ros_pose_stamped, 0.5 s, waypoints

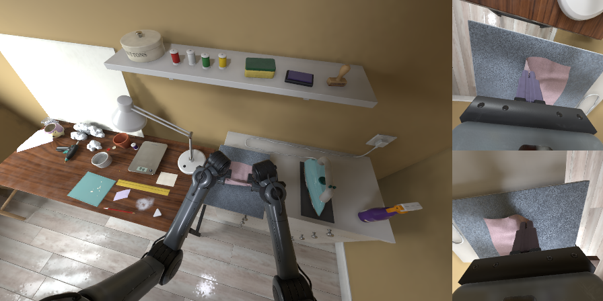R 504 -60 81, 10 0 -99, -99 -4 -10, 2. L 503 103 77, 10 1 -99, 99 3 10, 2. Base. Camera 228 16 784, 52 12 -84, 23 -97 0
right_pose: {position: {x: 0.5038, y: -0.0603, z: 0.0805}, orientation: {x: -0.719, y: 0.694, z: -0.036, w: 0.036}}
right_gripper: {position: 0.0020}
left_pose: {position: {x: 0.5029, y: 0.1029, z: 0.0771}, orientation: {x: 0.695, y: 0.717, z: 0.038, w: 0.035}}
left_gripper: {position: 0.0017}
base: {forward: 0.0000, left: 0.0000, turn_left: 0.000}

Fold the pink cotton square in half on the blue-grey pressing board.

right_pose: {position: {x: 0.5903, y: -0.0596, z: 0.0659}, orientation: {x: -0.718, y: 0.693, z: -0.047, w: 0.045}}
right_gripper: {position: 0.0048}
left_pose: {position: {x: 0.5810, y: 0.1107, z: 0.0620}, orientation: {x: 0.695, y: 0.718, z: 0.031, w: 0.031}}
left_gripper: {position: 0.0000}
base: {forward: 0.0000, left: 0.0005, turn_left: 0.000}
